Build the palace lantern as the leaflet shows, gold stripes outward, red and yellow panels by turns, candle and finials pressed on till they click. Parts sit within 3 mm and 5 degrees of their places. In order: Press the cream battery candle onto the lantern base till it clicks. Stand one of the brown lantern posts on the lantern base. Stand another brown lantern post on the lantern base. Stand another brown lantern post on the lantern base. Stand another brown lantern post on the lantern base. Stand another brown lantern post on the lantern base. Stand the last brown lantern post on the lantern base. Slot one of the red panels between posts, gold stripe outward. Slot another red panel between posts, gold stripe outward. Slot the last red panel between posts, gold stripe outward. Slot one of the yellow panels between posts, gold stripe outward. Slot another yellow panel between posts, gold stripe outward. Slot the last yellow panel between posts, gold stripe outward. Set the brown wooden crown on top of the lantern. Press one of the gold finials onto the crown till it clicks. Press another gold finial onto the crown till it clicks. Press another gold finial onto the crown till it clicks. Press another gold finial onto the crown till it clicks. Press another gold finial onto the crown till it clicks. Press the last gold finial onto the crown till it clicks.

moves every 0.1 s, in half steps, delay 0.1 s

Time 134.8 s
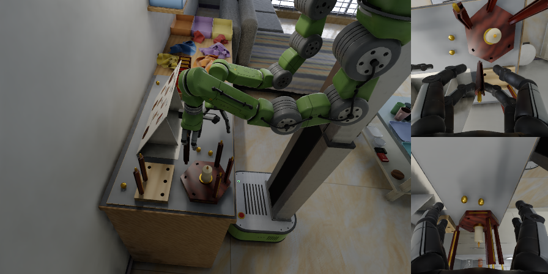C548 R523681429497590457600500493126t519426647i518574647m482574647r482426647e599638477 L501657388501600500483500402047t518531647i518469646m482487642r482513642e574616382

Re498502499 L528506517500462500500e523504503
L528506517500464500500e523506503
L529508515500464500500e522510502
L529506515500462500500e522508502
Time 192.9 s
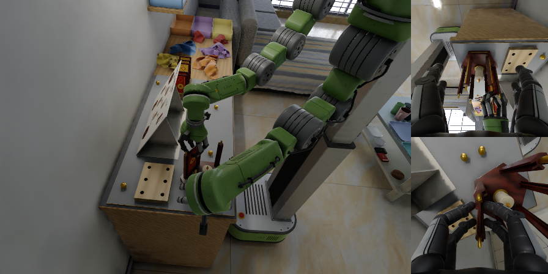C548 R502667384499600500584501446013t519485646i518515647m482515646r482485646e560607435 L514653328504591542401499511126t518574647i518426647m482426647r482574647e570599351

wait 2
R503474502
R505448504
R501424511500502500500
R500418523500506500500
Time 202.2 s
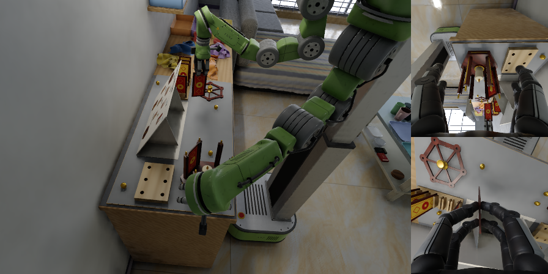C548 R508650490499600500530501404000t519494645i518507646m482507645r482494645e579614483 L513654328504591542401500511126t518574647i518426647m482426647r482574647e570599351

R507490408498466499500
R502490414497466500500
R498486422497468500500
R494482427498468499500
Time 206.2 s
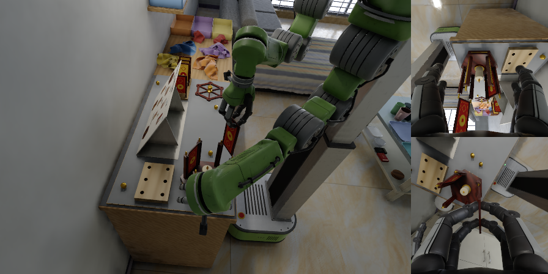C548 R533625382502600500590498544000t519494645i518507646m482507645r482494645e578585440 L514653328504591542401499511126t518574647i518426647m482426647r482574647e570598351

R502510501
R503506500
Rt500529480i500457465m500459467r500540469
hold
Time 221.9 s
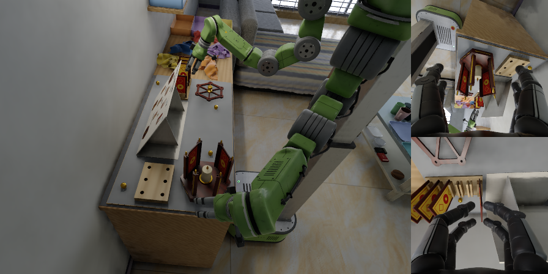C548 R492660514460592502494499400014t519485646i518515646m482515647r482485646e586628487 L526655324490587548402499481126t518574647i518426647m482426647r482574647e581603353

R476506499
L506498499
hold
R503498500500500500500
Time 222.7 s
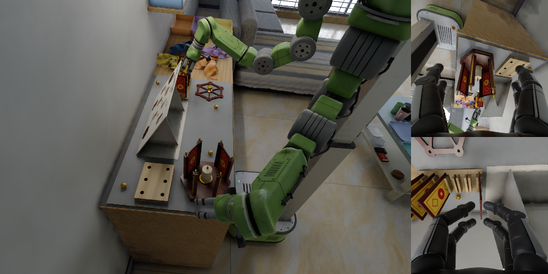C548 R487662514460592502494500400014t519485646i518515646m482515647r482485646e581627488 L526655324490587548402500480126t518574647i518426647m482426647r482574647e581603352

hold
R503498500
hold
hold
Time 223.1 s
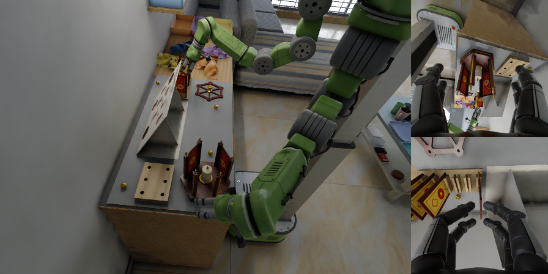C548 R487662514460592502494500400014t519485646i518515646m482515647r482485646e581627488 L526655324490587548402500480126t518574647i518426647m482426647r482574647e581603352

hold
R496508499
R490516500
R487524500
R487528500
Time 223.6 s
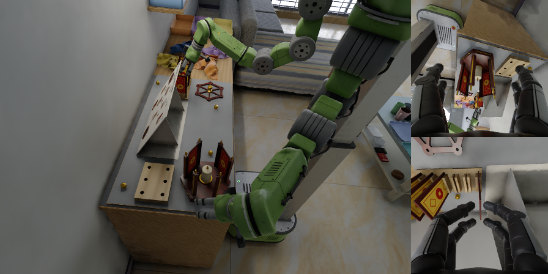C548 R486663514460592502494500400014t519485646i518515646m482515647r482485646e580627488 L526655324490587548402500480126t518574647i518426647m482426647r482574647e581603352

R487528500
R489524501
R492518501
R494514501
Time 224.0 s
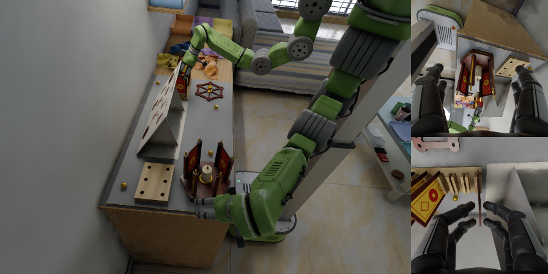C548 R483669514461592502494500400014t519485646i518515646m482515647r482485646e578628488 L526655324490587548402500480126t518574647i518426647m482426647r482574647e581603352

hold
hold
hold
hold
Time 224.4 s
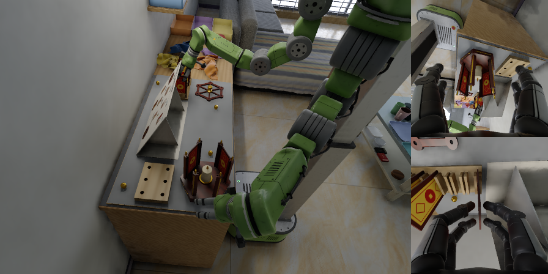C548 R482671514461592502494500400014t519485646i518515646m482515647r482485646e578628489 L526655324490587548402500480126t518574647i518426647m482426647r482574647e581603352

Rt500505500i500496500m500495500r500504500
hold
Ri500496500m500495500r500504500
Rt500505500i500496500m500495500r500505500
Ri500496500m500495500
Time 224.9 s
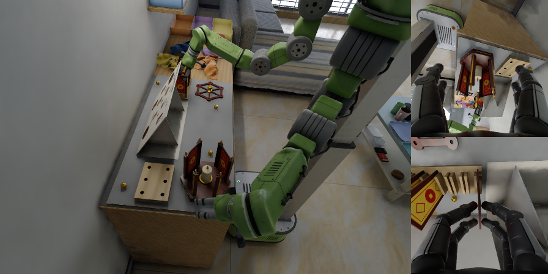C548 R482671514460592502494500400006t519490646i518511646m482511647r482489646e578628489 L526655324490587548402500480126t518574647i518426647m482426647r482574647e581603352

Rt500505500i500496500m500495500r500505500
Rt500501500i500499500m500498499r500501500
Rt500513493i500482491m500480490r500518491
Rt500525484i500466477m500465475r500534477
Rt500532477i500458466m500456464r500543465
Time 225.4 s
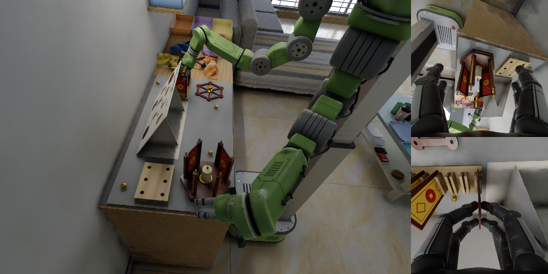C548 R482671514460592502494500400000t519493647i518508646m482508647r482492647e578628489 L526655324490587548402500480126t518574647i518426647m482426647r482574647e581603352

Rt500531478i500459467m500457465r500541467
R508488499i500459468
R520468501t500530479r500540468
R538450500
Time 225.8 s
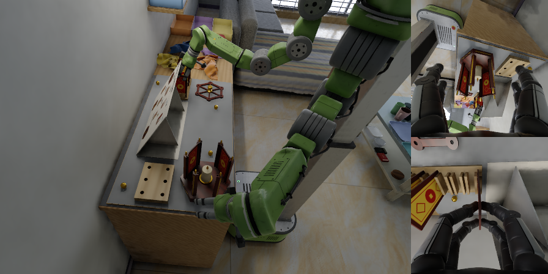C548 R482671514460592502494500400000t519494646i518507645m482507646r482494645e578628488 L526655324490587548402500480126t518574647i518426647m482426647r482574647e581603352

R557434499
R572432499
R586442502
R580456487
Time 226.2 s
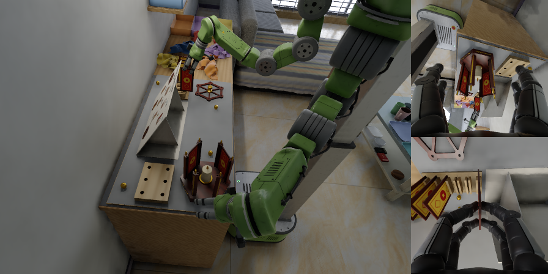C548 R493658513460591503494500400000t519494645i518507645m482507646r482494645e585627487 L526655324490587548402500480126t518574647i518426647m482426647r482574647e581603352

R562468457
R537478427
R515488410
R504494401
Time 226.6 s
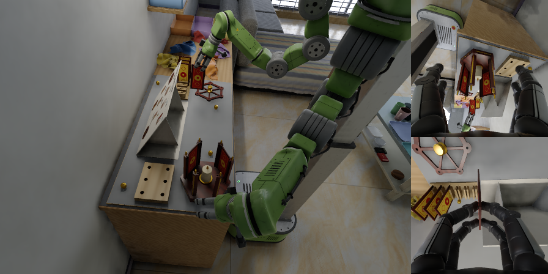C548 R506651505460591503494500400000t519494645i518507645m482507646r482494645e596627482 L527655324490587548402500480126t518574647i518426647m482426647r482574647e581603352

R502496397
R507494395
R508490397 L503498502
R506486400
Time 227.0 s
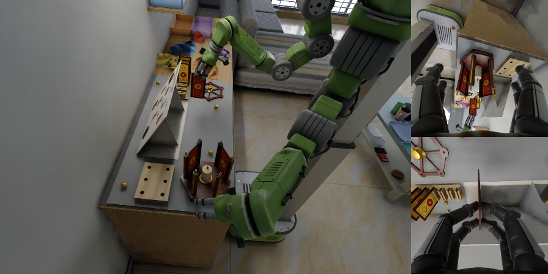C548 R506649483460592503494501400000t519495645i518507645m482507646r482494645e599628479 L526655323490587548402500480126t518574647i518426647m482426647r482574647e581603352

R499480402
R498476403
R499474402
R500474403
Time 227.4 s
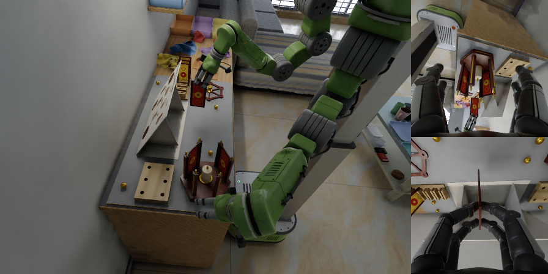C548 R506646461460592503494501400000t519495645i518507645m482507646r482494645e595626476 L526655324490587548402500480126t518574647i518426647m482426647r482574647e581603353

R501472406
R499468408
R501464406
R507458408
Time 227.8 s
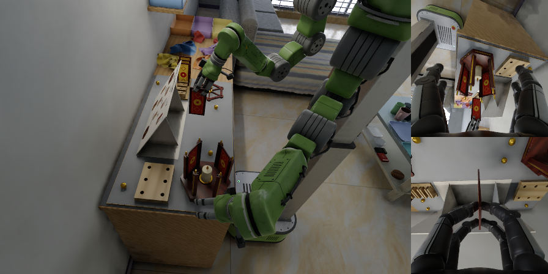C548 R506640440460592503494501400000t519495645i518507645m482507646r482494645e588623469 L526655323490587548402500480126t518574647i518426647m482426647r482574647e581603353

R514452414
R519444421
R523436423
R524442422
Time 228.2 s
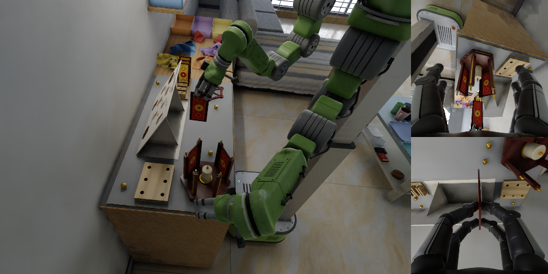C548 R508630421460592503494500400000t519495645i518507645m482507646r482494645e582615459 L526655323490587548402500480126t518574647i518426647m482426647r482574647e581603353

R526458416
R531474410
R537490409
R541496413
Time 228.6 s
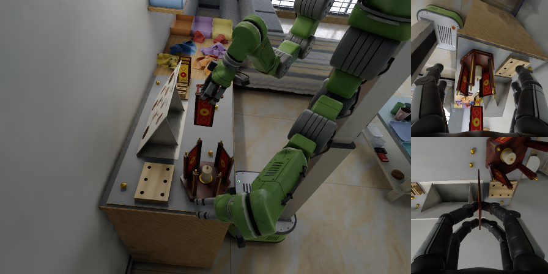C548 R513621403460592503494500400000t519495645i518507645m482507646r482494645e579606448 L526655324490587548402500480126t518574647i518426647m482426647r482574647e581603353

R543498414
R541498413
R539498409
R537500405
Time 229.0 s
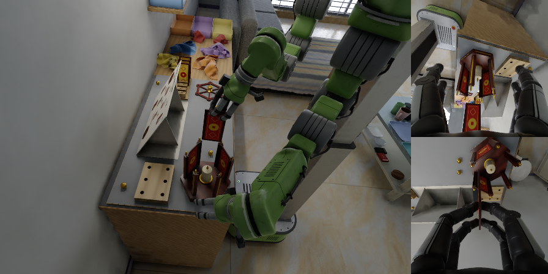C548 R521621383460592503493501400000t519495645i518507645m482507646r482494645e580603437 L526655323490587548402500480126t518574647i518426647m482426647r482574647e581603353

R536504401
R531504412
R523502439
R515502468
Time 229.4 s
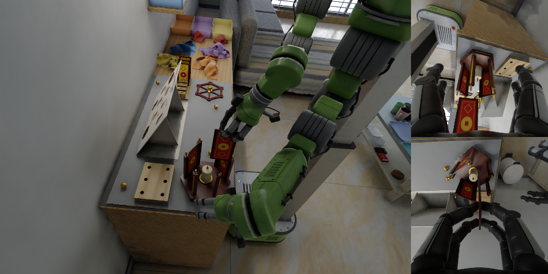C548 R528621362461592504493501400000t519495645i518507645m482507646r482494645e581599423 L526655323490587548402500480126t518574647i518426647m482426647r482574647e581603353

R507500491
hold
hold
hold
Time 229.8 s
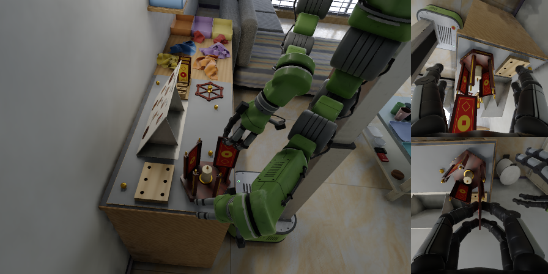C548 R530622358460592503494500400000t519495645i518507645m482507646r482494645e581598420 L526655324490587548402500480126t518574647i518426647m482426647r482574647e581603353

hold
R497498500
R490498500
R484498498
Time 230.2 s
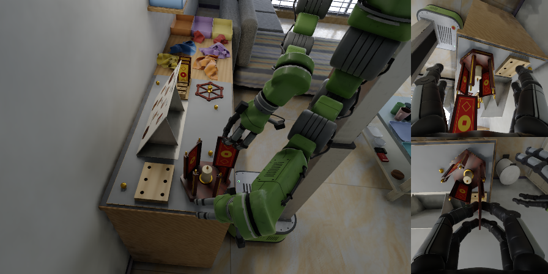C548 R530622358460592502494500400000t519495645i518507645m482507646r482494645e581598420 L526655323490587548402500480126t518574647i518426647m482426647r482574647e581603353

R478498495497498500500
R474500494
R473500496
R475500496499498502500t499529480i500458467r500540469
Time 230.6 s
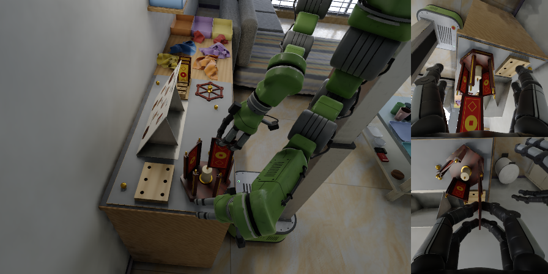C548 R524622356460592501495499400000t519495645i518507645m482507646r482494645e578597418 L526655324490587548402500480126t518574647i518426647m482426647r482574647e581603353

R475500496
R480504497
R486510499
R494520501
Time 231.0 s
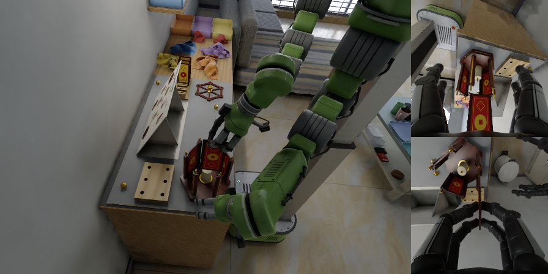C548 R519623355460592501495499400000t518495645i518507645m482507646r482494645e575596417 L526655323490587548402500480126t518574647i518426647m482426647r482574647e581603353

R499524504
R503520505
R505514504
R503506502
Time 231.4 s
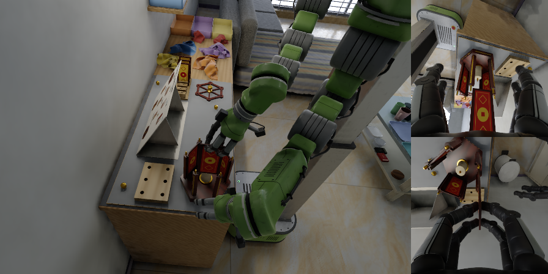C548 R517627355460592501495499400000t518495645i518507645m482507646r482494645e575598418 L526655323490587548402500480126t518574647i518426647m482426647r482574647e581603353

hold
R503498502
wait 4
R503496505
hold
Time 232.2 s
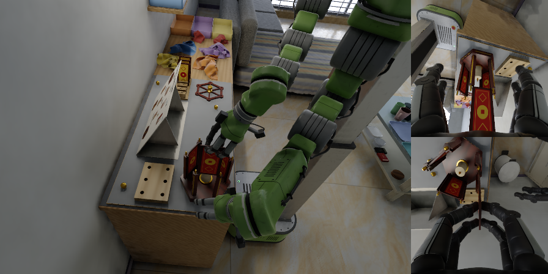C548 R518628355460592501495499400000t518495645i518507645m482507646r482494645e575599418 L526655323490587548402500480126t518574647i518426647m482426647r482574647e581603353

hold
hold
R502498501
hold
hold
